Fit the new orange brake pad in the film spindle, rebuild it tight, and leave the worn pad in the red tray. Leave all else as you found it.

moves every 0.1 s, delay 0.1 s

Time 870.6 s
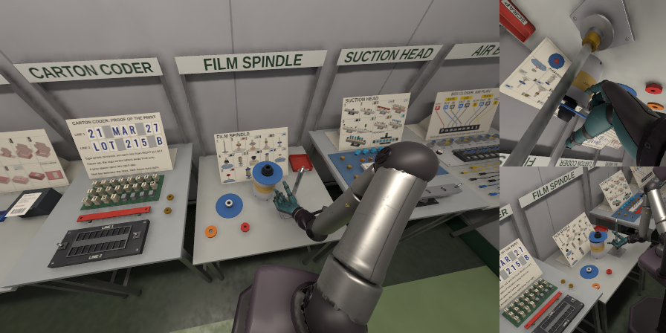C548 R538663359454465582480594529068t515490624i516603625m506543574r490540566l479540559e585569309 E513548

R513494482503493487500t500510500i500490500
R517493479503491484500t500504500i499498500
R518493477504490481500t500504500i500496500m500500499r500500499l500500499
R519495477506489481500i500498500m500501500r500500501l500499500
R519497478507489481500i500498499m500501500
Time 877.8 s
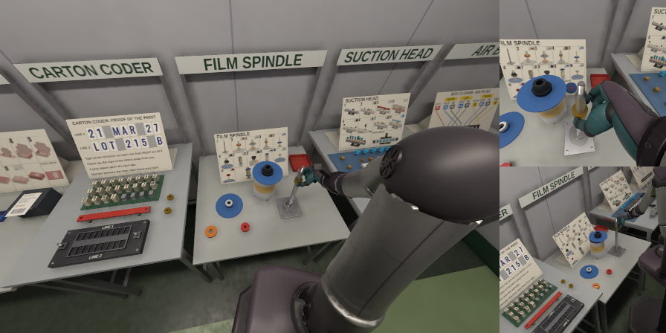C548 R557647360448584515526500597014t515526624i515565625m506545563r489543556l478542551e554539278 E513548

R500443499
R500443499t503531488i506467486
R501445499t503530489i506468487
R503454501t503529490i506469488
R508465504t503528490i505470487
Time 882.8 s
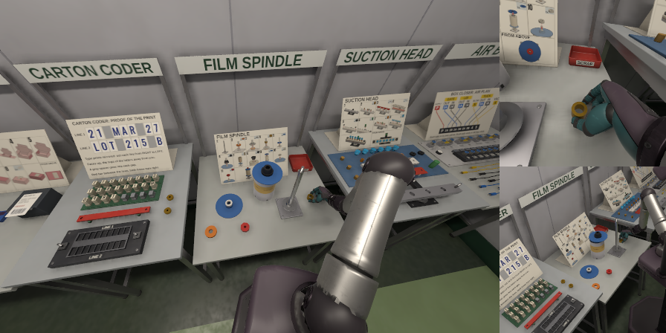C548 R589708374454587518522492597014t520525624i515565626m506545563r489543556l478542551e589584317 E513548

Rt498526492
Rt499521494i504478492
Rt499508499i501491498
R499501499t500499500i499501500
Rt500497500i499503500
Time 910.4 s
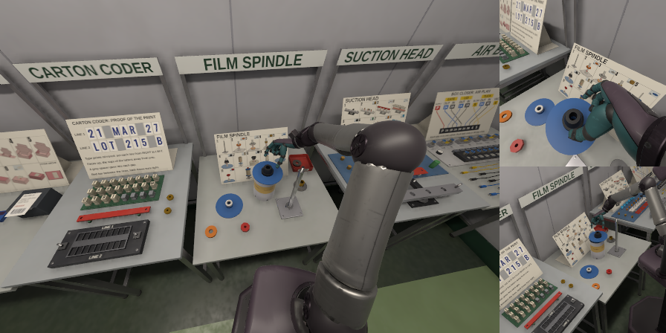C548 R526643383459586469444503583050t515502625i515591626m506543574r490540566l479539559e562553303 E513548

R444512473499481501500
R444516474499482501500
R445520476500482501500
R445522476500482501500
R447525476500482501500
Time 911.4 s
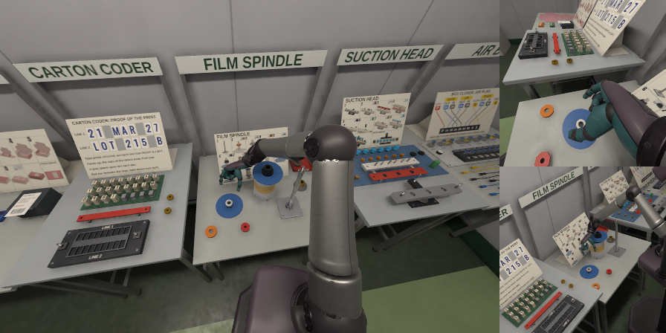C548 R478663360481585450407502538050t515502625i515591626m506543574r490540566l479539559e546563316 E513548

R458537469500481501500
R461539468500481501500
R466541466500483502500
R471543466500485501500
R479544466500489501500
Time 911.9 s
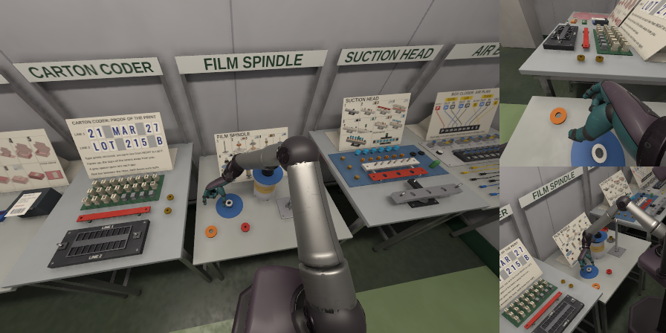C548 R461680346495584446400501510050t515502625i515591626m506543574r490540566l479539559e534577324 E513548

R485542468500492501500
R492534474
R497524482
R500513490
hold
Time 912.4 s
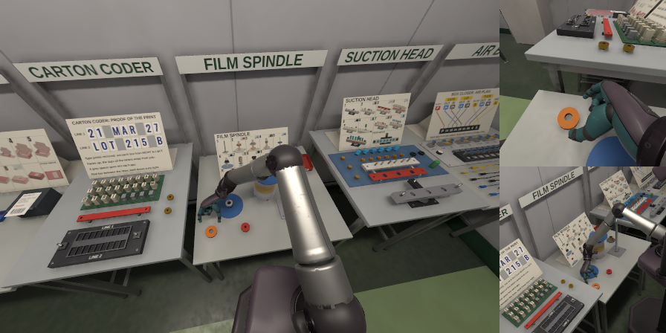C548 R455697334500584445400500500050t515502625i515591626m506543574r490540566l479539559e528589329 E513548

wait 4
R501499499
R502499499
hold
hold
hold
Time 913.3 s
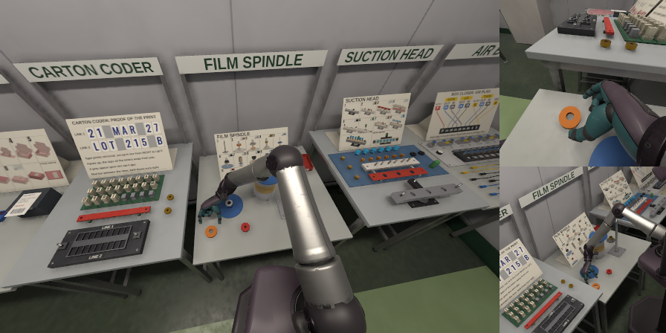C548 R456697334500584445400500500050t515502625i515591626m506543574r490540566l479539559e528589329 E513548

R501506495
R502513490e495506501
R502520485e495510503
R502522483e496512504
R501519486e498512504
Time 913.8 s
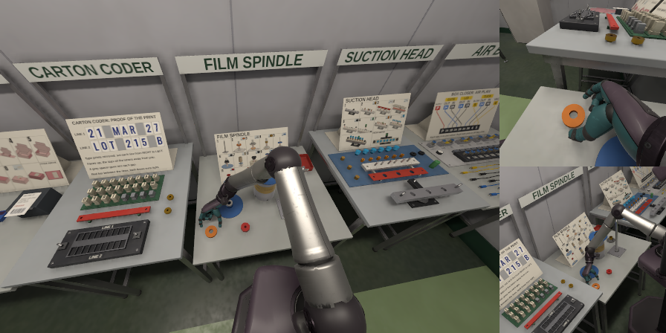C548 R456702331500584445400500500050t515502625i515591626m506543574r490540566l479539559e527590329 E513548

R501514490500499500500e499510503
R500507494
hold
R501499499501500500500
R501499499
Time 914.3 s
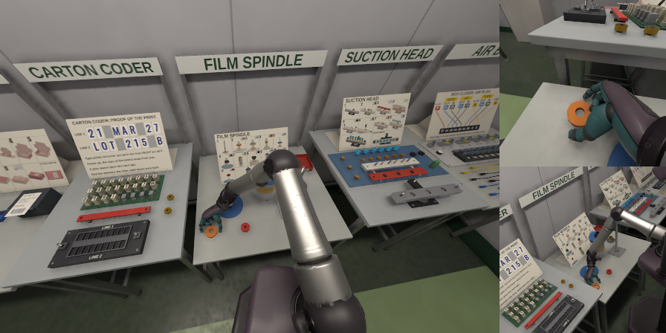C548 R456707328500584445400500500050t515502625i515591626m506543574r490540566l479539559e527594331 E513548

hold
Rt500505500i500496500
Rt500511500i500490500
Rt500511500i500490500
Rt500510500i500490500
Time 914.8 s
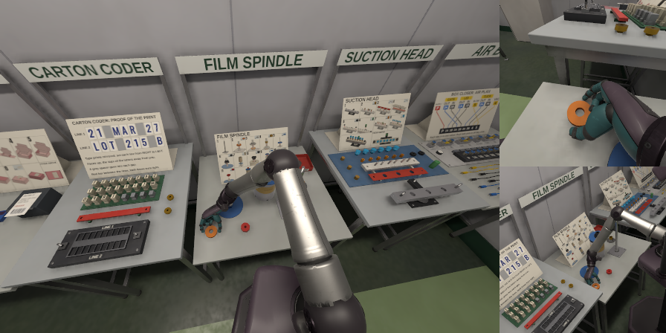C548 R456707328500584446400500500040t515509625i515585626m506543574r490540566l479539559e527594331 E513548

Rt500510500i500489500
Rt500499500i500499500
Rt500504499i501495499m500500499r500500498l500500499
Rt500507499i501493499m500500497r500500497l500500497
hold
Rt501510499i501491499m500500497r500500497l501500497
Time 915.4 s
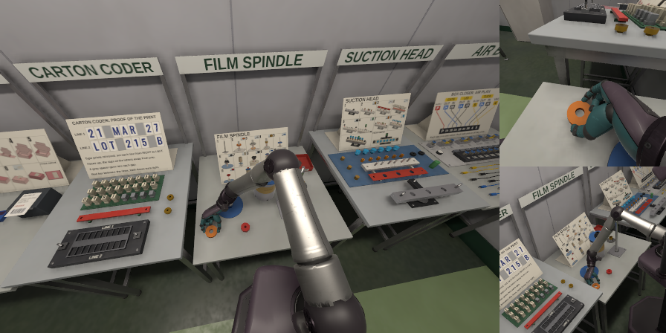C548 R456707328500584446400500500034t515512624i515580625m506543573r491540565l479539558e527594331 E513548

Rm500500497r500500497l501501498
Rm500500497l501501498
Rm500500497r500500497l500500498
hold
R501498499m500500497r499500497l500500498
R501489499
R502478500m500500497r500501498l500501498
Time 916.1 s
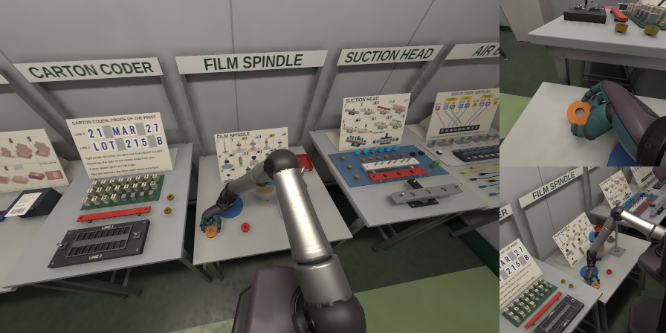C548 R456707328500584446400500500033t515513624i515580625m506543567r491540559l479540553e527594331 E513548

R508464502500502500500
R516454506500504500500
R527449510500507500500m500501499r499501499l500501499
R536449513500510500500
R543452516499512500500e534458478
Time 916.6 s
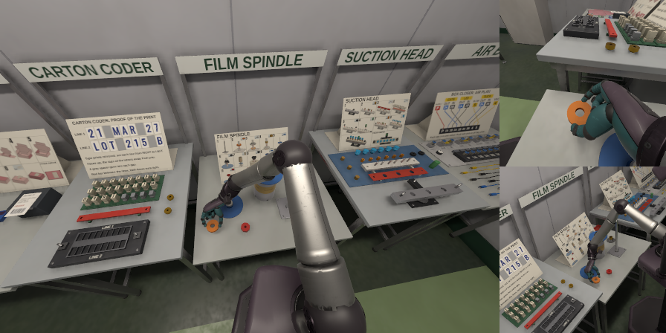C548 R461692330498584446400500504033t515513624i515580625m506544564r490541557l479541551e533581326 E513548

R547456518499513500500m500501499r500502499
R549458519499514500500
R550459518500515500500
R551459518500516500500
R551459517500517500500
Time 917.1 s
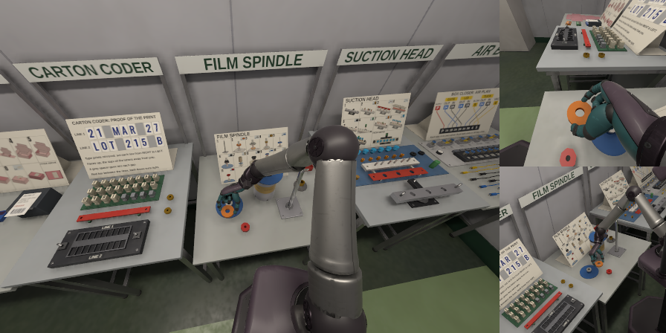C548 R481671338486584448403500525034t515513624i515580625m506545562r490543556l478542551e549563315 E513548

R550459517500518500500
R550457516499519500500
R549456515499521500500
R548455514500521500500
R549455512500522500500
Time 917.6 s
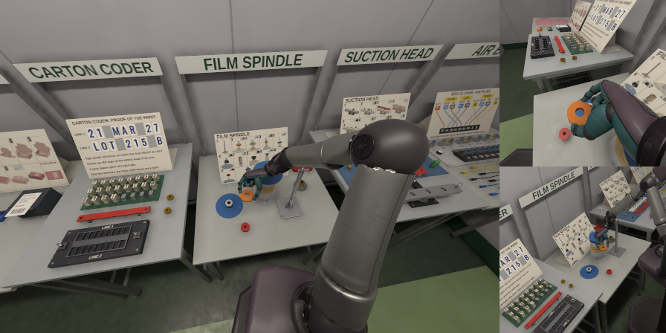C548 R503653347472584454415500552034t515513624i515580625m506545562r490543556l478542551e560549298 E513548

R549456511500522500500
R551457511499522500500
R552458511500521500500
R553460511500521500500
R554463510500520500500
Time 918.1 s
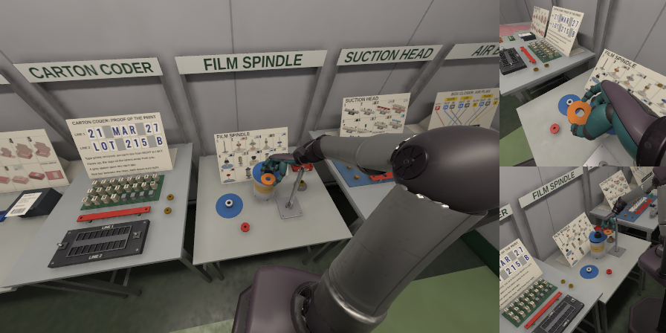C548 R527631354457584468440500580034t515513624i515580625m506545562r490543556l478542551e560539276 E513548

R556466510500520500500
R557470510500520500500
R553479509500518500500
R546490507500515500500
R531503505500510500500
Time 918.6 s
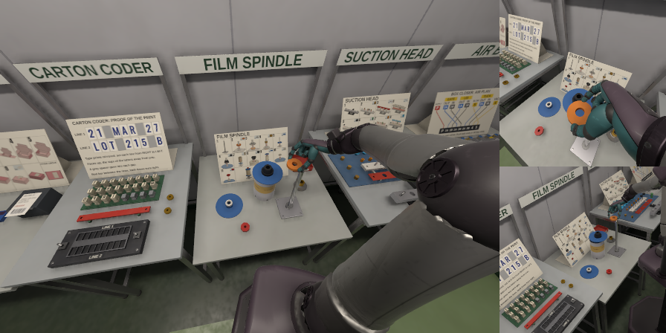C548 R549619359449584481465500594034t515513624i515580625m506545562r490543556l478542551e560537270 E513548

R517512502500506500500
R506511500
R502506499
hold
hold
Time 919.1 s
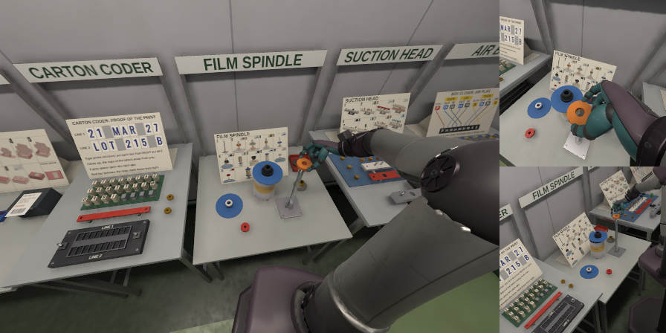C548 R557621360447584486474500597034t515513624i515580625m506545562r490543556l478542551e562538271 E513548

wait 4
R499499498
hold
hold
hold
R501500499
R501501499
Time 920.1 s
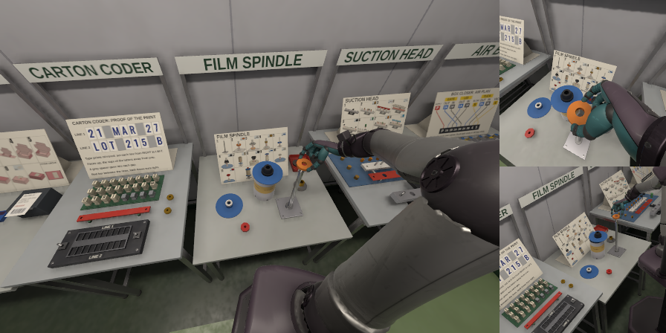C548 R557622360448584486474500597034t515513624i515580625m506545562r490543556l478542551e562538271 E513548

R501505499
R501511499
R500516499
R500518499e502503510
R500518499
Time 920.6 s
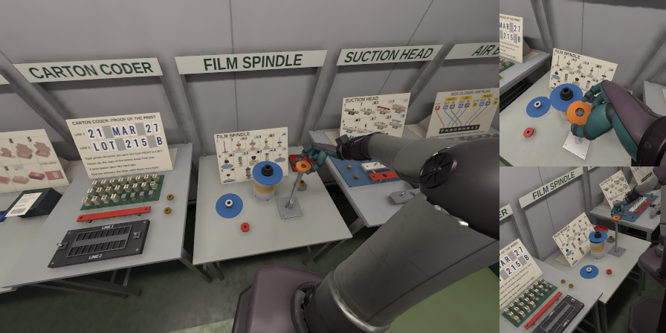C548 R557626360447584486474500597034t515513624i515580625m506545562r490543556l478542551e563538273 E513548

R500518499
R500516499
R501515498
R500514499
R500512499
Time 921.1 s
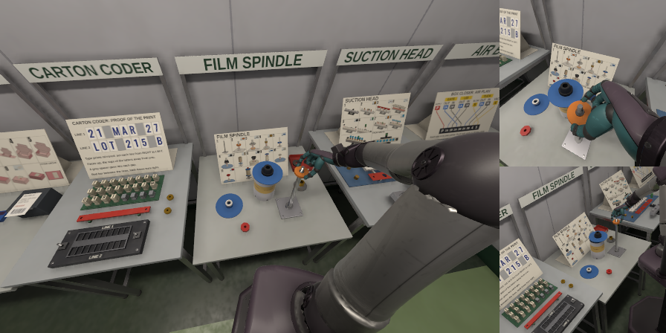C548 R557634360448584486474500597034t515513624i515580625m506545562r490543556l478542551e564540277 E513548

R500508499
hold
hold
hold
R500509499
R500520499
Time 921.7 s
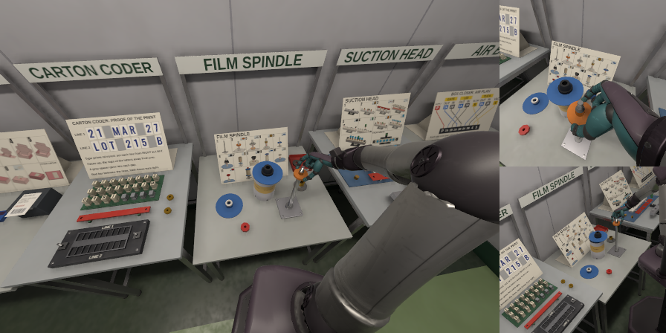C548 R557637360447584486474500597034t515513624i515580625m506545562r490543556l478542551e566541279 E513548

R500535499
R500546499
R500553498
R500555499
R501556499
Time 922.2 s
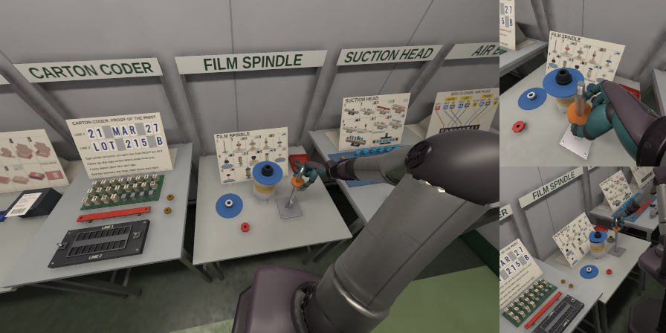C548 R557653360447584486474500597034t515513624i515580625m506545562r490543556l478542551e572546287 E513548

R500556499
R500556498
R500556498
R500556499e525540527
R501555499e523541526
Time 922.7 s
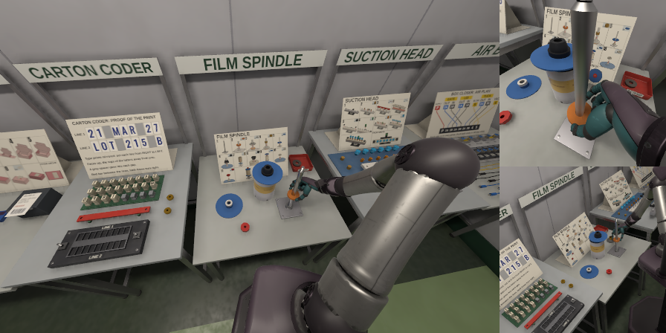C548 R557679360447584486474500597034t515513624i515580625m506545562r490543556l478542551e585560300 E513548

R500549499
R500540499
R500527499
R500516499
R500507499
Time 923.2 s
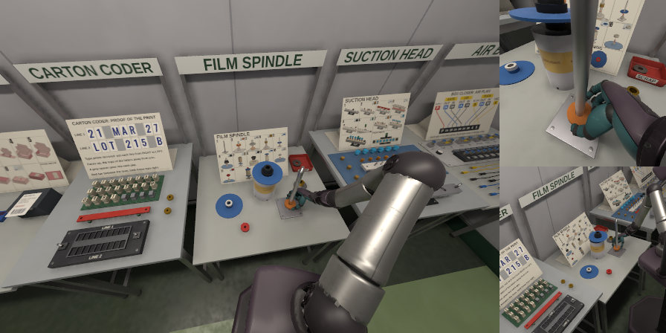C548 R557699360447584486474500597034t515513624i515580625m506545562r490543556l478542551e594576308 E513548

hold
hold
hold
Rt501505500i500495500
Rt499500500i500499500
R501498500t500498500i500502500
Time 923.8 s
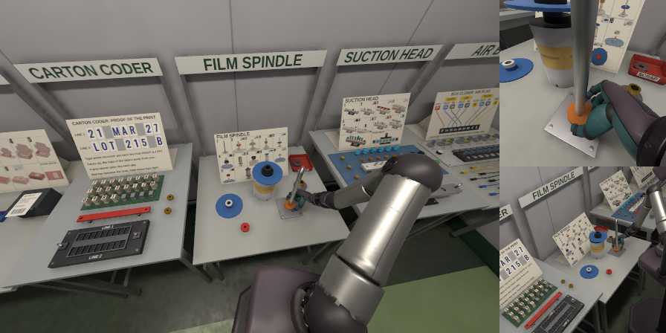C548 R557701360448584486474500597034t516513624i515580625m506545562r490543556l478542551e594578309 E513548

R502497500t500496500i500504500
R506490501t500490500i500511500m500499503r500499502l500499501
R510483502m500499506r500497503l500498505
R516474503r500498506l500499504
R520470505500501500500t500498500m500500506r500499504l501498504
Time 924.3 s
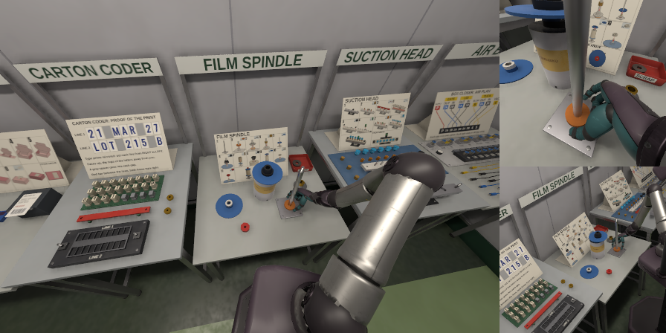C548 R559698361448584486474500597048t515504625i515590626m506544565r490541557l478541552e594576308 E513548

R527473511500505500500m500500506l501499504
R533480519500509500500r500500502l501499504
R538489530499515500500m500500503r500500502
R540495540500519500500r500500502e501508506
R538501547500522501500r500500502l500500501
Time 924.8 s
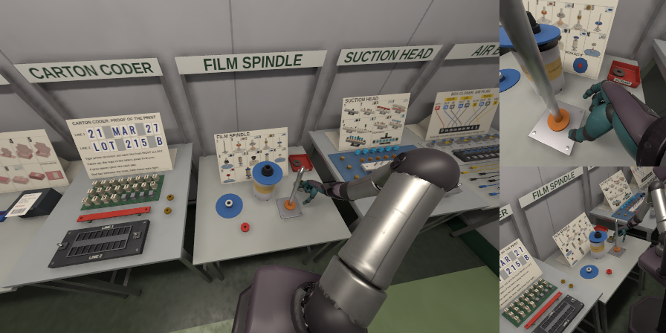C548 R572688368447584491484500599051t515502625i515592626m506544573r490540563l479539558e592570305 E513548

R535505550500522501500r500500502
R530507547500520500500m500500501r500500502
R524509540501518499500
R513511527501512499500
R504511515501507499500
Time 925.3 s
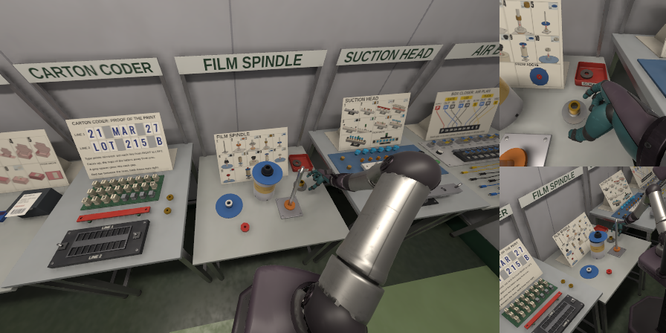C548 R587690389446584508515501599051t515502625i515592626m506544574r490540566l479539559e593578310 E513548

R498508506
R498504502
hold
hold
hold
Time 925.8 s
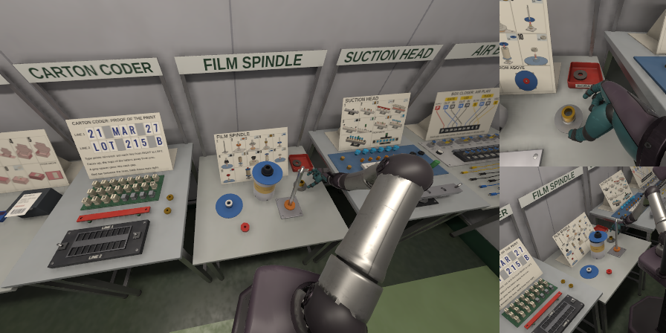C548 R588694394447584512521500598051t515502625i515592626m506544574r490540566l479539559e594581312 E513548

R495506500t500504500i500496500
R490514501
R485523503500501500500t500504500i500496500
R483526503t499500500i500499500
R484524503t500505500i500495500m500500499r500500499l500500499e501519510
R487518502t500503500i500498500m500499500r500500501l501500500
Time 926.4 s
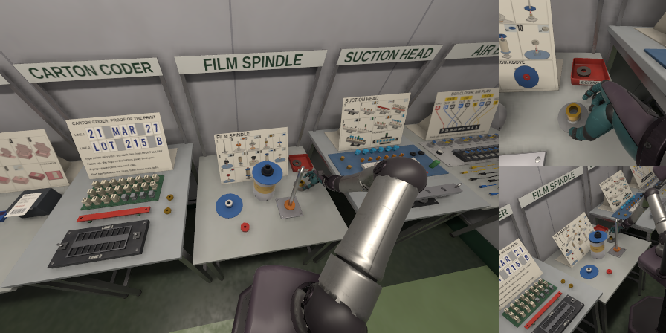C548 R583701395447584512522500598045t515506625i515587625m506544574r490540566l479539559e595586313 E513548

R492510501t500504500i500496500m500500499r499500500
Rt500499500i500501500m500500501r500500501l500500501
Rt500499500
R500500499t500499500
hold
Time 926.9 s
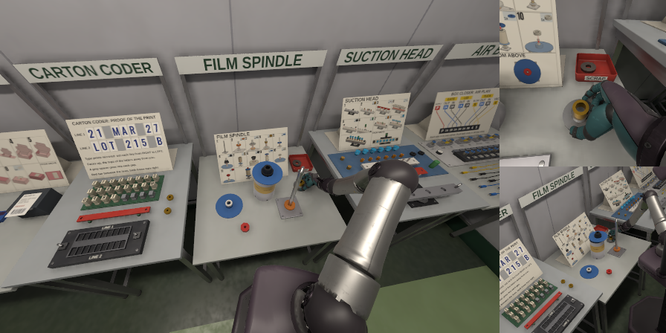C548 R580706395447584512522500598041t515508625i515585626m506544575r490540566l478539560e595590315 E513548

Rt500505500i500494500m500500499
Rt500511500i500488500
Rt500511500
Rt500510500i500488500
Rt500509500i500487500
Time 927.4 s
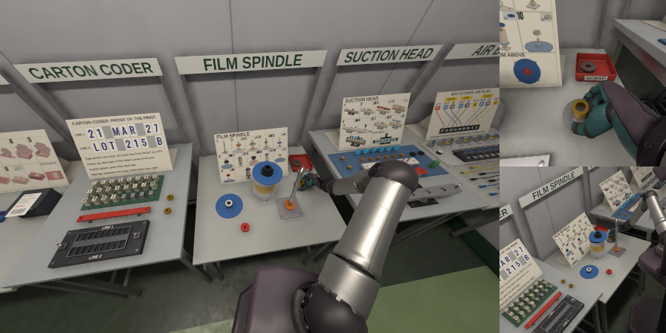C548 R580706395447584512522500598026t515518625i515574626m506544574r490540566l478539560e595590315 E513548

Rt500509500i500494500
Rt500504499i501492498
Rt501517495i503480493m500500498r500500498l501501498
Rt503529490i505467488m500500497r500500497
Rt504535488i506465486m500500497l501500497
Rt503536487m500500497r500500497l501500497
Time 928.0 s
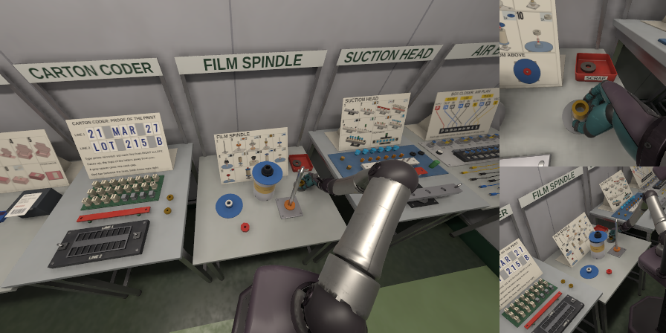C548 R580706395447584512522500598020t515521624i514569625m506544572r490540564l479540558e595590315 E513548

Rm500500497r500500497
Rm500500497r500500497l500500498
Ri506465486m500500497r500500497l500500498
hold
Rm500500497r500501497l500501498
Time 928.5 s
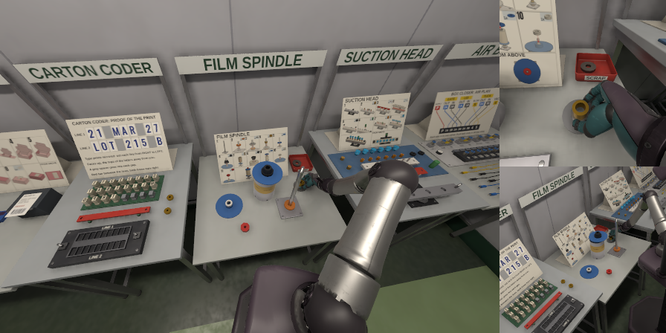C548 R580706395447584512522500598019t515522624i516569626m507544567r490540560l479540554e595590315 E513548

R500497499
R500489499t503534488i504464485m500500497l500501498
R500479499t504534488m500501498r499501498
R499464499
R497452497500499500500
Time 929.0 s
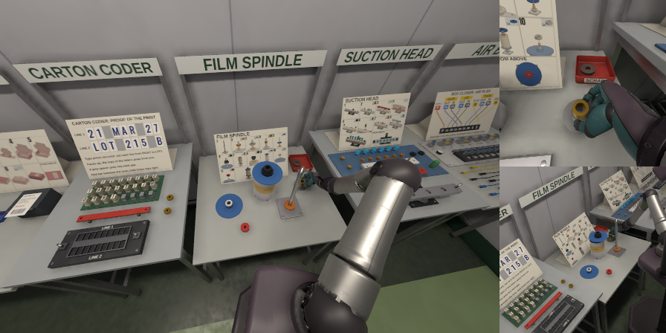C548 R580702395447584512522500598019t513523624i516570626m507544563r490541557l479541552e594587315 E513548

R496443495t507534488r500502499l500501499
R494439492500498500500
R494438490500498500500
R492437489e471457478
R492437488500498500500e469459476
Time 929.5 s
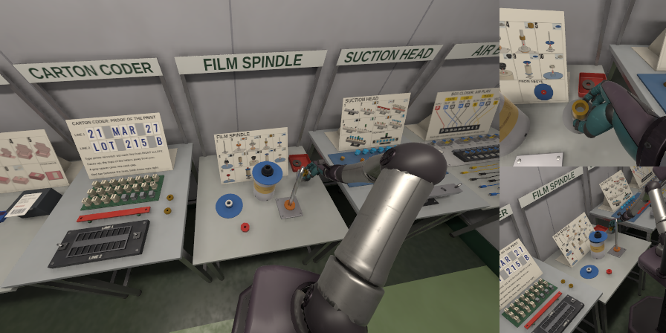C548 R578677393447584511520500598019t514523624i516570626m507545563r490543556l478542551e587569307 E513548

R492437487
R493438487
R492438486
R493438485500501501500
R492439483
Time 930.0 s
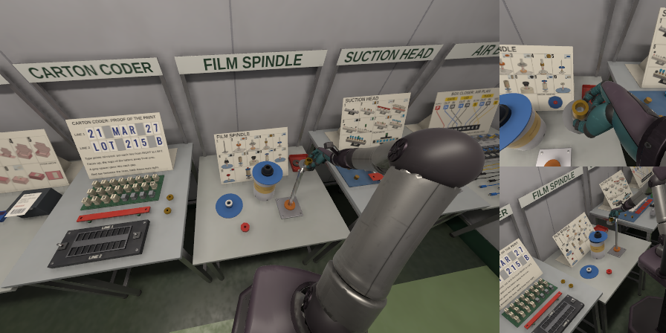C548 R574646387447584511519500598020t514522624i516570626m507545563r490543556l478542551e571548291 E513548

R491440480500502500500t506534487
R488442476499503500500
R485446471499503500500
R480452465500503500500
R476461460500503500500
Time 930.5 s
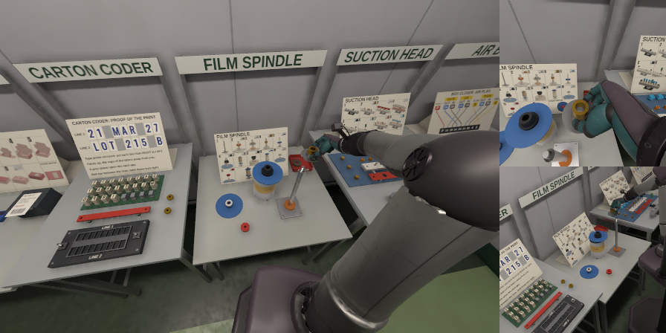C548 R568621376448584513524500597019t516523624i515570626m507545563r490543556l478542551e558537271 E513548

R473472457
R475488461500501501500
R480501468
R487512480
R494515489499500500500
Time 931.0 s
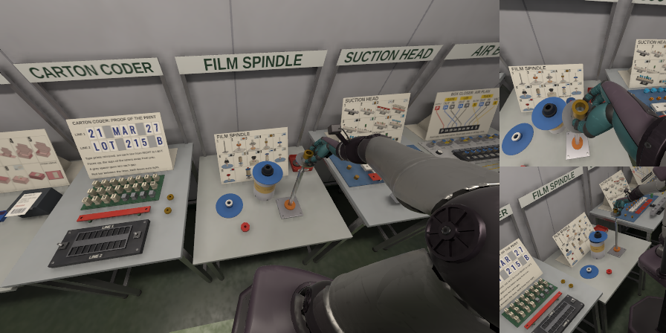C548 R558616361447584515526500597020t516522624i515570626m507545563r490543556l478542551e549534256 E513548

R498512496
hold
hold
hold
R502504499
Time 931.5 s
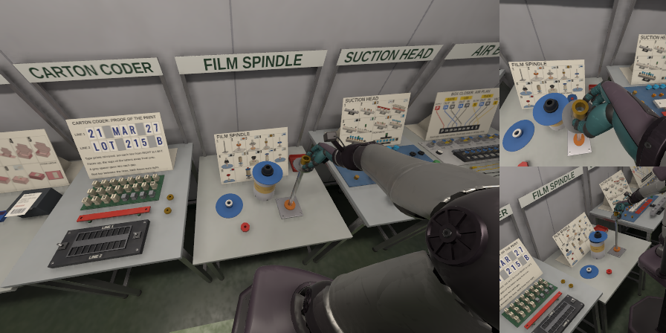C548 R557620360448584514526500596020t516523624i515570626m507545563r490543556l478542551e549534255 E513548

R502510500
R502516500
R501518499
R501517499
R501516498
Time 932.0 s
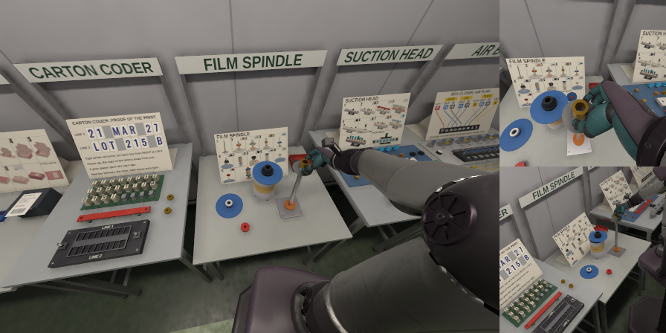C548 R557626360448584514526501597019t516523624i515570626m507545563r490543556l478542551e551534258 E513548

R501516498
R501515498
R500513499
R500511499
R500507499
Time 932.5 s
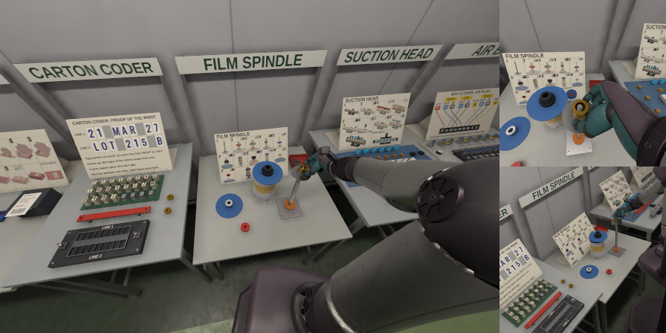C548 R557634360447584514526500597019t516523624i515570626m507545563r490543556l478542551e553535263 E513548

hold
hold
hold
R501508499
R501518499
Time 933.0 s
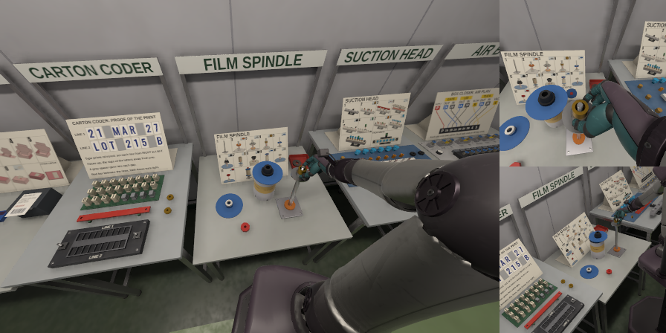C548 R557635360448584514526500597020t516522624i515570626m507545563r490543556l478542551e554535265 E513548

R501533499
R501543499
R500550499
R500553498e521519544
R500554498
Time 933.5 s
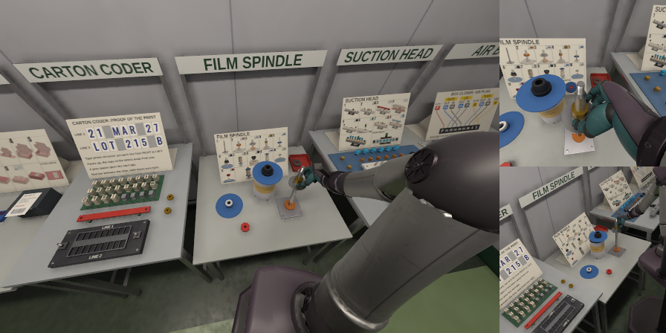C548 R557653360447584514526501597020t516522624i515569626m507545563r490543556l478542551e561539276 E513548

R500555499
R501554499
R501554499
R501553499
R500552498
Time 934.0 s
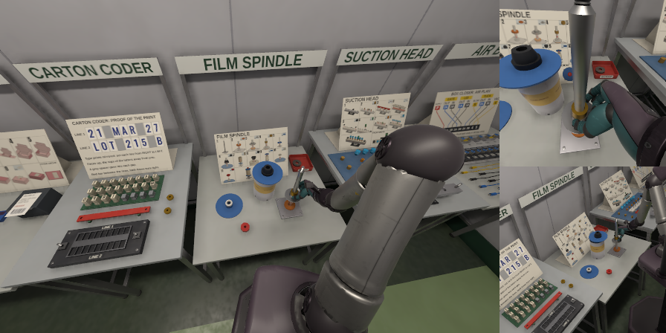C548 R557678360447584514526501597020t516522624i515569626m507545563r490543556l478542551e570551297 E513548

R500546498
R500537498
R501524499
R500514499
R500506499
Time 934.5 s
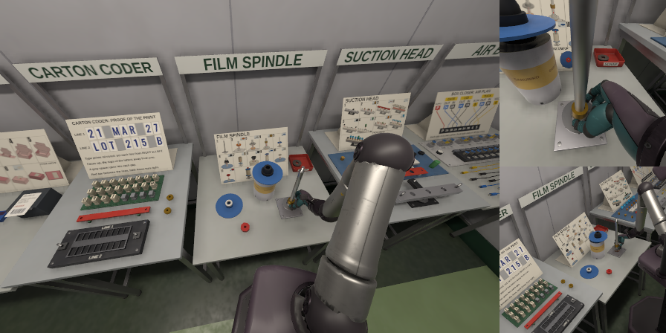C548 R557696360447584514526501597020t516522624i515569626m507545563r490543556l478542551e574567313 E513548

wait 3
Rt502526492i504472490
R501498499t501509498i501490498
Rt500499500i500501500
R502496499t500497500i500503500
R505492498t500496500i500505500
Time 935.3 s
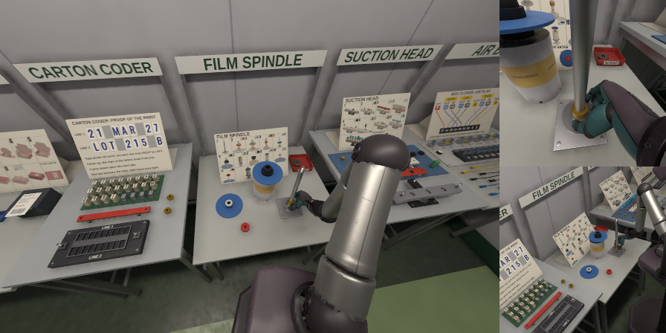C548 R557697360448584514526500597023t516520624i515571626m507545563r490543556l478542551e574569314 E513548

R509486497t500486499i500516499m500499505r500498504l500498504
R514478495t500487500i500514500m500498507l500499503e507482480
R517473494t499492500i500509499m500498508r500498507l501498506
R516474495m500500506r500500504l501500503
R512480496r500500504l500500503
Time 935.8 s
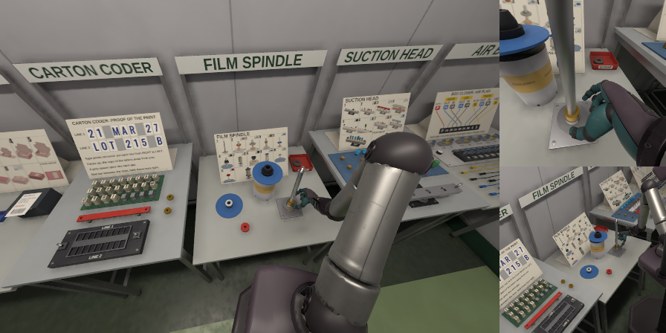C548 R563689358448584514526500596042t515507624i515586625m507543571r490541561l478540556e576563308 E513548

R507489497t500501500m500501502r500500502l500500502
R503495498r500500502
Rm500500501r500500502
Rl500500501
Rr500499501
hold
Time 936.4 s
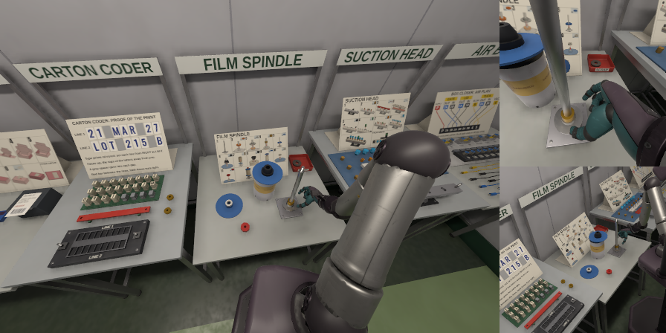C548 R565685358448584514526501597041t515508624i515586625m507543574r490541566l478540559e576559303 E513548

Rt500498500i501503501m499500504
Rt500492501i503510501m499502521
Rt500485500i505513501m498523542
Rt500483499i506516499m500555545l501499501
Rt500488498i506510498m501554528
Rm502537510
